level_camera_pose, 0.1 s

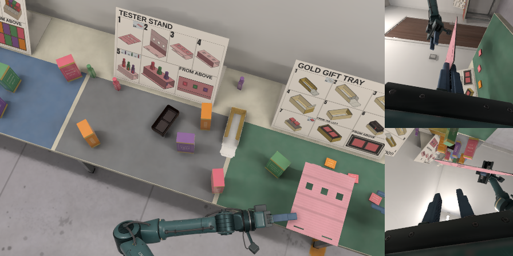R 540 1168 210, -88 15 45, -32 51 -80, 31. L 305 1249 175, 99 -5 9, 4 99 12, 1. Base. Camera 1445, 0 94 35, 100 0 0
R635792303412515545468551420031 L576812294599495509504599512001 B500500500

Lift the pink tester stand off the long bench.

R635792305414509551451517415031 L575808296600496508503599510000
